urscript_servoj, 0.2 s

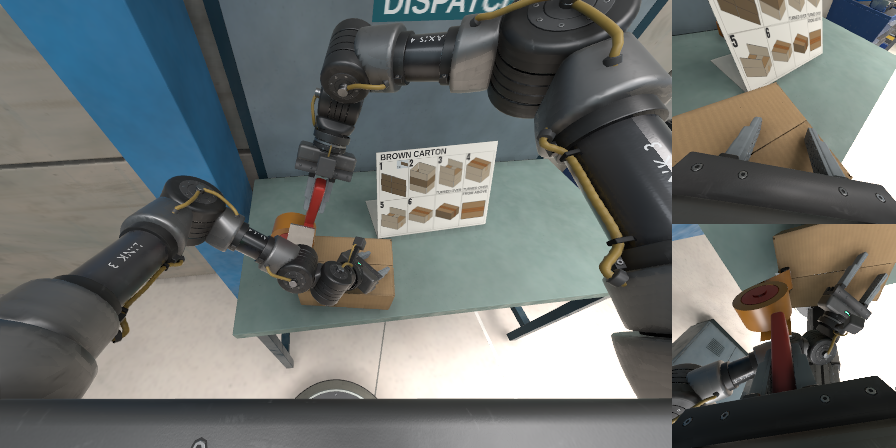R joints 109 -1 -111 75 -60 50 -5, 484 46 1201, -40 27 -88, -6 -96 -27, 22. L joints 72 5 -127 102 9 -53 -86, 476 -113 969, 56 -60 -57, -73 -69 0, 60. Torso joints 899. Base. Head 0 52. Camera 122 0 1589, 62 0 -78, 0 -100 0
servoj([1.9017, -0.0166, -1.9379, 1.3153, -1.0390, 0.8801, -0.0854]) # right
rq_move(204) # right
servoj([1.2580, 0.0842, -2.2131, 1.7765, 0.1600, -0.9225, -1.4991]) # left
rq_move(116) # left
set_torso([0.899])
set_base([0.000, 0.000, 0.0000])
set_head([-0.0004, 0.8990])

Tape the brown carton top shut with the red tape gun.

servoj([1.8987, -0.0029, -1.9515, 1.3214, -1.0437, 0.8867, -0.0997]) # right
rq_move(255) # right
servoj([1.2496, 0.0797, -2.2012, 1.7552, 0.1089, -0.9054, -1.4724]) # left
set_torso([0.898])
set_base([0.000, 0.000, 0.0001])
